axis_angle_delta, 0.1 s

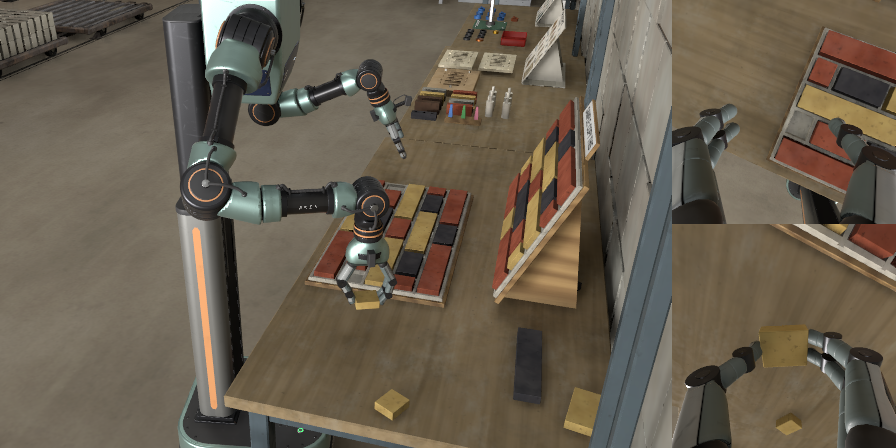R 338 -400 937, 0 0 -100, 97 25 0, 44, tips 0 -30 145, 12 31 146, -12 30 146. L 400 290 1010, 39 14 -91, 16 -98 -8, 102, tips 0 60 146, 12 -59 147, -12 -59 147. Base. Camera 381 -1644 1791, -8 87 -48, 100 9 0

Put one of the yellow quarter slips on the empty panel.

right position: -1.4 5.7 0.1; rotation: 0.00 0.01 -1.00 8.5; gripper: 2.9; thumb: 0.0 2.8 -1.0; index: 0.0 -2.4 -0.7; middle: 0.0 -2.4 -0.6
left position: 0.0 0.0 0.0; rotation: -0.96 -0.24 -0.11 0.1; gripper: 10.2; thumb: 0.0 0.0 0.0; index: 0.0 0.0 0.0; middle: 0.0 -0.1 0.0
base: 0.0 0.0 0.0
